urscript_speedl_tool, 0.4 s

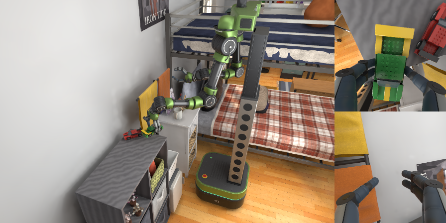R 39 746 1719, -95 -31 12, 30 -95 -4, 50, tips 0 -34 146, 12 33 147, -12 33 147. L -133 968 1278, -7 99 -12, -66 4 75, 55, tips 0 36 145, 12 -36 146, -12 -37 146. Camera 1985, -2 54 84, 100 3 0

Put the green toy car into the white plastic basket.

speedl(in_tool([0.000, 0.000, 0.000, 0.00, 0.00, 0.00]), a=5) # right
rq_move(154) # right
set_thumb([0.000, 0.000, 0.000]) # right
set_index([0.000, 0.000, 0.000]) # right
set_middle([0.000, 0.000, 0.000]) # right
speedl(in_tool([-0.115, 0.068, -0.019, -0.11, 0.03, 0.68]), a=5) # left
rq_move(174) # left
set_thumb([0.000, 0.000, 0.000]) # left
set_index([0.000, 0.000, 0.000]) # left
set_middle([0.000, 0.000, 0.000]) # left
